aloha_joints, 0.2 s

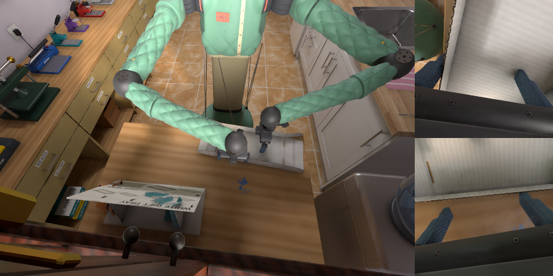R joints 78 21 -94 90 -93 85 -110, 749 50 45, -17 0 -99, 1 100 -1, 110. L joints 76 51 -100 119 75 -78 -19, 618 195 16, -5 0 -100, 100 0 -5, 109. Torso joints 720. Base. Camera 1145 19 868, -52 -10 -85, -11 99 -5
[1.330, 0.886, -1.740, 2.073, 1.301, -1.355, -0.339, 0.99, 1.356, 0.369, -1.642, 1.576, -1.625, 1.481, -1.922, 1.00, 0.720, 0.000, 0.000, 0.000]

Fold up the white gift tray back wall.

[1.321, 0.875, -1.744, 2.044, 1.337, -1.357, -0.364, 1.00, 1.352, 0.378, -1.644, 1.603, -1.624, 1.480, -1.912, 1.00, 0.719, 0.000, 0.000, 0.000]
